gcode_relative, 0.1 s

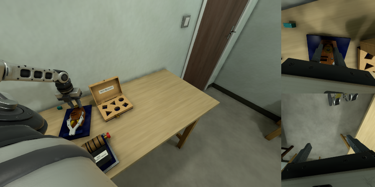R 302 -296 466, 0 0 -100, 0 100 0, 110. L 251 616 54, 0 0 -100, 66 -75 0, 33. Base. Head 34 42. Camera 109 47 543, 62 42 -66, 57 -82 0

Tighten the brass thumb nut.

T2 G91 G1 X0.7 Y0.1 Z-0.1 A0.0 B0.0 C5.9 S38.5
